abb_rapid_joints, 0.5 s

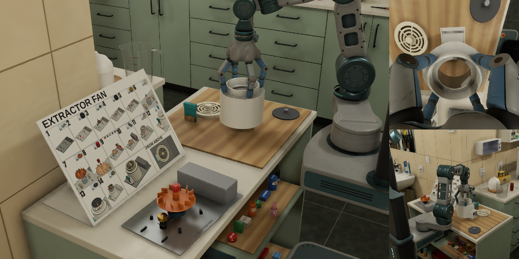R joints 68 -87 7 105 0 68 -119, 448 -42 174, 0 0 -100, -74 67 0, 106, tips 0 -63 157, 63 0 158, 0 62 158, -61 0 158. Torso joints 521. Base. Camera -175 1287 797, 46 -75 -47, -86 -51 -1
MoveAbsJ [68.3,-87.4,6.6,105.2,0.1,68.0,-118.7], vmax, fine, tool0;
g_MoveTo 105.6;
Set_thumb [0.0,-62.6,157.5];
Set_index [63.4,0.0,157.5];
Set_middle [0.0,62.0,157.6];
Set_ring [-61.2,0.0,157.7];
Set_torso [521.1];
Set_base [0.0,0.0,0.0];

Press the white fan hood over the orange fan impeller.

MoveAbsJ [64.7,-87.5,3.3,101.5,0.5,75.5,-103.1], vmax, fine, tool0;
g_MoveTo 90.6;
Set_thumb [0.0,-47.7,156.6];
Set_index [39.3,0.0,155.4];
Set_middle [0.0,37.8,154.6];
Set_ring [-38.1,0.0,154.7];
